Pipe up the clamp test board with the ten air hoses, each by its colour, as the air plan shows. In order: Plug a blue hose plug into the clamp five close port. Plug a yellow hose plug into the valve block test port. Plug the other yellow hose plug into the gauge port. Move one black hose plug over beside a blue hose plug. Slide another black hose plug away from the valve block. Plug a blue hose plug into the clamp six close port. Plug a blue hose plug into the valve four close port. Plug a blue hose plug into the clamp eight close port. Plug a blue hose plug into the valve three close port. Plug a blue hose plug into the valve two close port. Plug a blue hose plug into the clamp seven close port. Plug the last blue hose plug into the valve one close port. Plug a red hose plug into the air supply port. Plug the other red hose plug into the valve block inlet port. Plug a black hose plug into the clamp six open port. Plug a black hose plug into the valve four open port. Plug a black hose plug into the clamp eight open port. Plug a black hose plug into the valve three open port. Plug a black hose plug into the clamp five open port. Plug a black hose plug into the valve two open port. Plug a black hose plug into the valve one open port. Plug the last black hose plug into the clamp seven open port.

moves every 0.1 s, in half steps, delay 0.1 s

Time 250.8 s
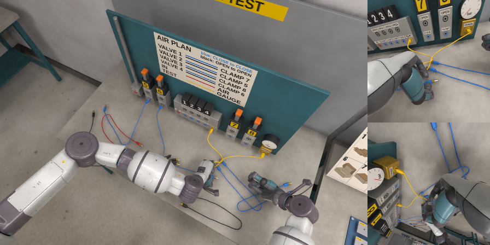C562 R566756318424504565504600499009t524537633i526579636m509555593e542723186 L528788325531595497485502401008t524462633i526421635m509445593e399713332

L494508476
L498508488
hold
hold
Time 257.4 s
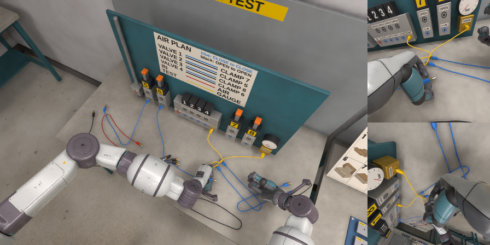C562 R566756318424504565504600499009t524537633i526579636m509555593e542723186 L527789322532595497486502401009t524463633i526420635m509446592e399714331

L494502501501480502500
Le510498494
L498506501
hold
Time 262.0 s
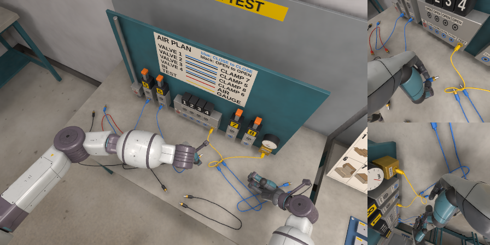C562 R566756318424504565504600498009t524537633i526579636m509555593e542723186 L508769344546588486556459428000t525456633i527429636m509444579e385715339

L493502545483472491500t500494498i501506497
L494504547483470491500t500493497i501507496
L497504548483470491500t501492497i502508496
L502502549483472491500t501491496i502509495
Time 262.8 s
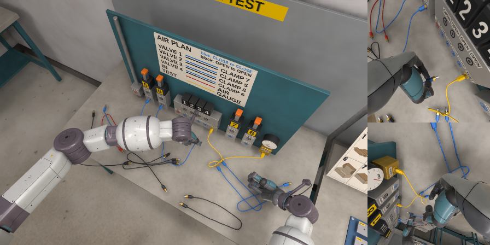C562 R566756318424504565504600498009t524537633i526579636m509555593e542723185 L511770365563577488568438461000t525456633i527429636m509444579e385720339

L523508546501496490500
L520504532502498492500
L510500517e502496499
hold
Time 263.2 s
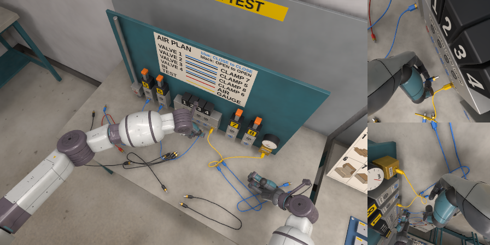C562 R566756318424504565504600499009t524537633i526579636m509555593e542723185 L515771374568572489564434462000t525456633i527429636m509444579e387720337

L500498500t501492496i502509495
Lt500495498i501506497
Lt500496498i501505497
hold
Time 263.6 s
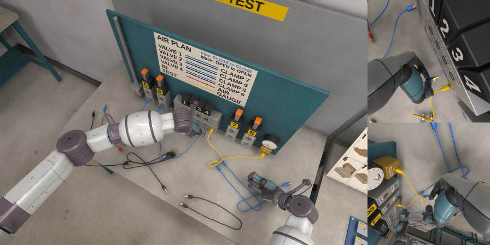C562 R566756318424504565504600499009t524537633i526579636m509555593e542723186 L515771374569572490564434462000t525456633i527429636m509444579e387720337

L503498505496498500500
L505498513487494505500
L510498517486494508500
L511500517
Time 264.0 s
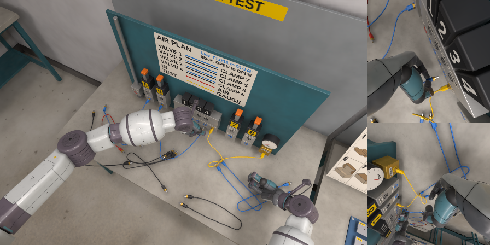C562 R565756318424504565504600499009t524537633i526579636m509555593e542723186 L516771376568573488566433467000t525456633i527429636m509444579e392718335

L510500513498498501500t500495498i501506497
L504498511t500496498i501505497
L503498510
L504500507
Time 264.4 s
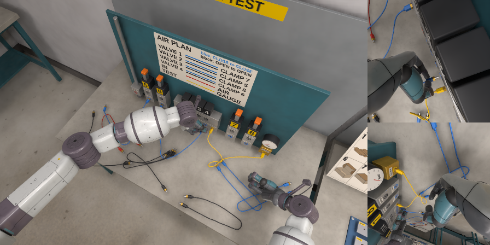C562 R566756318424504565504600499009t524537633i526579636m509555593e542723186 L518771378567573487568433469000t525456633i527429636m509444579e395717334

L506500506
L504500507
L501498506
hold
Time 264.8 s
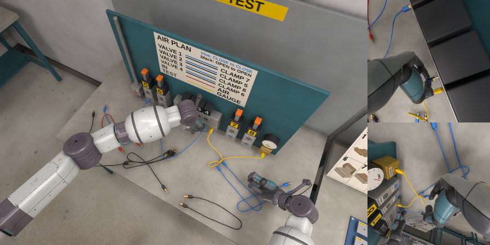C562 R566756318424504565504600499009t524537633i526579636m509555593e542723186 L518771380567573487568433469000t525456633i527429636m509444579e396717333

hold
hold
L501500502502498499500t500495498i501506497
L502498503503496498500t501492497i502508496
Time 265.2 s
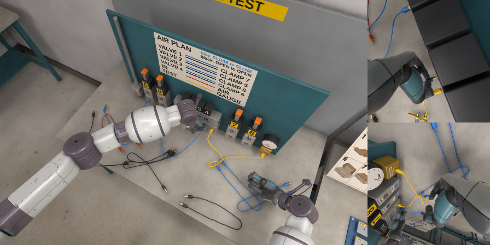C562 R566756318424504565504600499009t524537633i526579636m509555593e542723186 L518771380567573487568433469000t525456633i527429636m509444579e396717333

L503498505505496497500
L502498508505496497500t501491496i502510495
L503498510t501489495i502512493
L506498510502498499500t502487494i502514492
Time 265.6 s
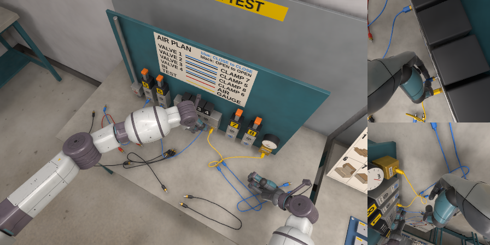C562 R566756318424504565504600499009t524537633i526579636m509555593e542723186 L519771381568573491567433469000t524455633i527429636m509444579e395717333

L507498512t503486493i503516491
L507498517t503484491i504518489
L508498518t503483491i504519488
L508498518t504483491
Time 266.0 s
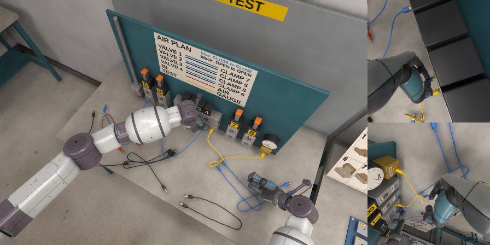C562 R565756318424504565504600499009t524537633i526579636m509555593e542723185 L520771382568573492567433469000t522455633i527429636m509444579e397716332

L507498517t505483491
hold
hold
L503498510
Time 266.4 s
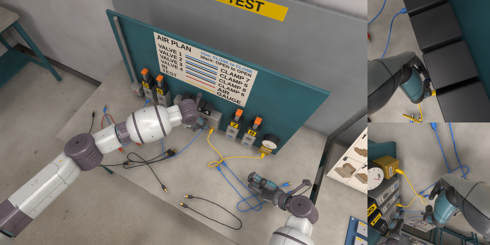C562 R566756318424504565504600499009t524537633i526579636m509555593e542723186 L520771383568572492567433469000t521454632i527429636m509444579e398716332

hold
hold
L505498509
L506498510
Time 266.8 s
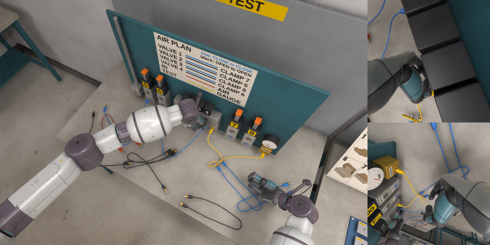C562 R566756318424504565504600499009t524537633i526579636m509555593e542723186 L520771384568572492567433469000t521454632i527429636m509444579e399716331

hold
hold
hold
L501498506
L499498503
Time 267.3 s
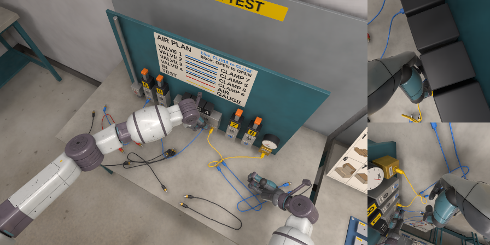C562 R565756318424504565504600499009t524537633i526579636m509555593e542723186 L521771384568572492567433469000t520454632i527429636m509444579e399716331

L499498498
L497498495
L497498495
hold
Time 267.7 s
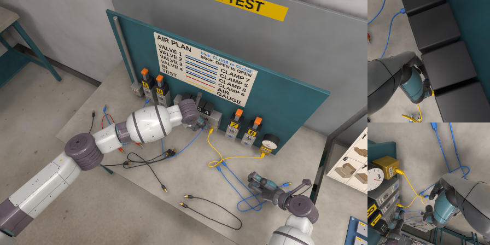C562 R566756318424504565504600498009t524537633i526579636m509555593e542723186 L520771383569572492567433469000t522454633i528429636m509444579e398716332

L498498497
hold
Lt503487493i502515491
Lt501495498i501505498
Lt500501500i501500500
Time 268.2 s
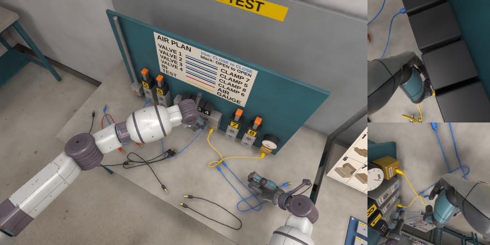C562 R566756318424504565504600498009t524537633i526579636m509555593e542723186 L520771383568572492567433469000t522455633i527429636m509444579e398716332

Li501499500
Lt500501500i500499500
Lt500501500i500499500
Lt500503500i500497500
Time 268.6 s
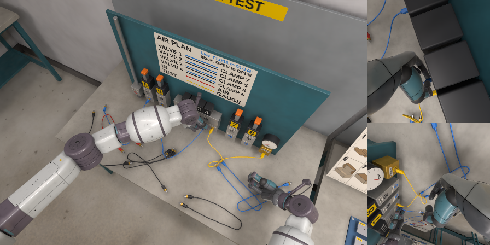C562 R566756318424504565504600499009t524537633i526579636m509555593e542723186 L520771383569572492567433469000t522456633i528428637m509444579e397716332

Lt501507500i499492499m500501504
Lt501506500i498492498m500500507
Lt502504500i499496499m500500507
Lm500500507
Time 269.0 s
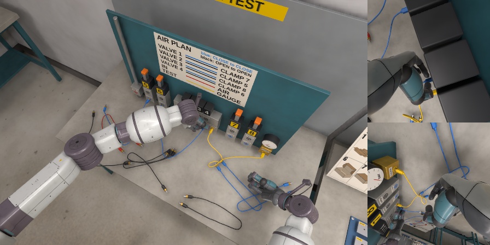C562 R566756318424504565504600499009t524537633i526579636m509555593e542723186 L520771383568572492567433469009t523462633i526420635m509445584e397717332

Li500501500m500501506
Li500501500m500501506
hold
hold
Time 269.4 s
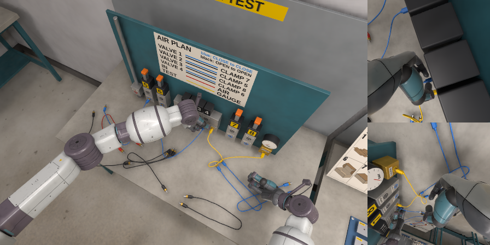C562 R566756318424504565504600499009t524537633i526579636m509555593e542723186 L520771383568572492567433469009t524463633i526421635m509446592e397717332

L492492498e489490509
L482484496
L469474494
L462476485
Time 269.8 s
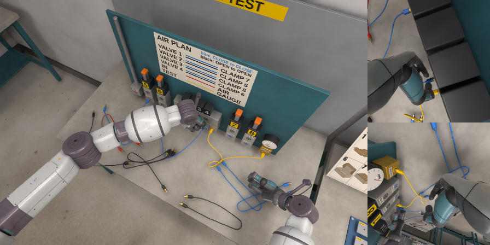C562 R566756318424504565504600499009t524537633i526579636m509555593e542723186 L518768382569572492567433469009t524463633i526421635m509446593e393715335

L461474478
L464478476
L478486485
L492494493
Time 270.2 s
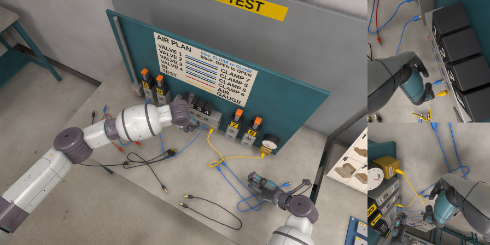C562 R566756318424504565504600499009t524537633i526579636m509555593e542723186 L510764378569572493567433469009t524463633i526421635m509446593e383717340

hold
hold
R499500498497496495500t500498501i500502500 L490494499
R495500496495490487500t500494500i499505499 L477488496
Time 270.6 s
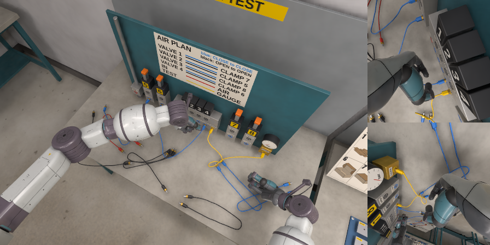C562 R566756318424504565504600498009t524537633i526579636m509555593e542722186 L510764378568572492567433469009t524463633i526421635m509446593e383717340

R493500495494484481500t500491501i499508500 L464482497
R488502495494482476500t500489500i499510500 L457480496
R488502495492480473500t499489504i498511504 L456478495e454492521
R488504495492480473500t499491506i498509506 L458478494
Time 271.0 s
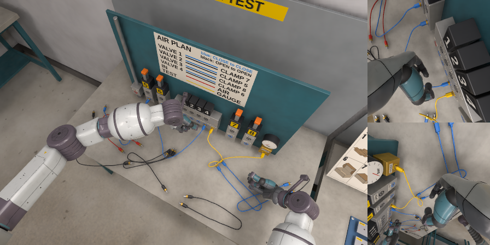C562 R564757317419518556518598495024t524527634i525589635m509555593e543720188 L502760377569572492567433469009t524463633i526421635m509446593e374716344

R489502497492480473500t498495505 L458480491
R488504500492480473500t498498503 L460486490
R487502501492480473500 L470494487494502494500
R487504501492480473500 L482500487493502488500
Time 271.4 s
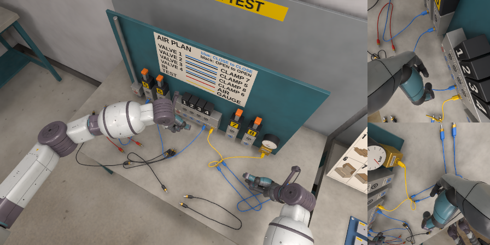C562 R562759315418537543538592494035t522520640i523596641m509555593e543717190 L494756375569572492567433469009t524463633i526421635m509446593e365717346

R485504502492480473500t501500500 L486504487491502484500
R485504502492480473500 L488502486491502484500
R483504503492480473500 L487500489490502483500
R483504503493480474500 L487500489490502483500
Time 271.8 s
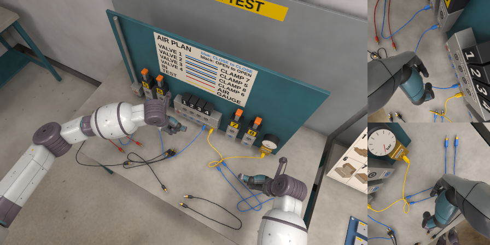C562 R559760315421554529555583495034t523520640i523596641m509555593e543714193 L492756372576564488559424472009t524463633i526421635m509446593e357723347

R481506503493480474500 L487502489490502483500
R483506503492480473500e501484511 L489504488490502483500
R485506506497480474500 L491504489491502484500
R485506506503478476500 L490504490491502484500e463522500
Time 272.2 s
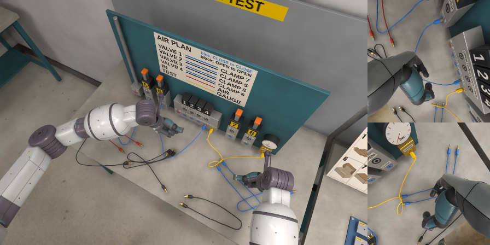C562 R556762315430569515570571500035t523520640i523596641m509555593e544712195 L490756370583553483549416477009t524463633i526421635m509446593e350729347

R483508507509478479500 L491502489492502482500
R482508508512478480500 L490504490490502483500
R482508508514476481500 L491502489490504483500
R480510509516476480500 L491504491491502484500
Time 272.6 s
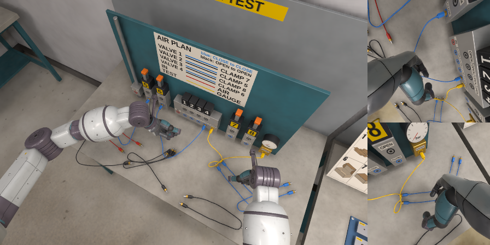C562 R553764316439579509579559516035t523520640i523596641m509555593e544712192 L488756367588542479539410482009t524463633i526421635m509446593e343734346

R480510509516476480500 L491504491493502483500
R477508513514478481500e501498481 L492504490492502482500
R477508513514478481500 L493504492490502483500
R476508514514478481500 L494506494490502483500
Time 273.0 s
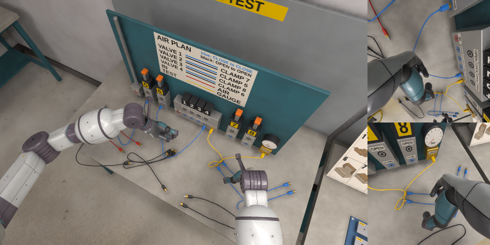C562 R549766319450586509582545535035t523520640i523596641m509555593e544712188 L487756365592530476527405487009t524463633i526421635m509446593e337740344

R474512515514476481500 L496504493491502484500
R473510517515476482500 L496504493491502484500
R475510516515476482500 L497502495492502482500
R476512515514478481500 L498504497492502482500
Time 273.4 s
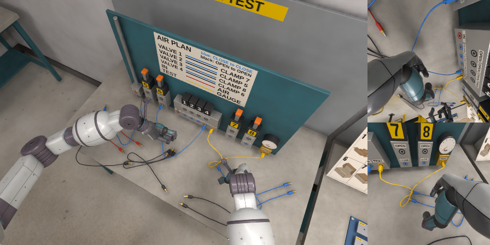C562 R544768322460591510580529553035t523520640i523596641m509555593e544714185 L486756364595518473517402492009t524463633i526421635m509446593e333746341

R478512514515480482500 L498506497491502484500
R480508513513482486500 L499502498493500488500
R485506510509486488500 L500504500494500490500
R489504509507490492500
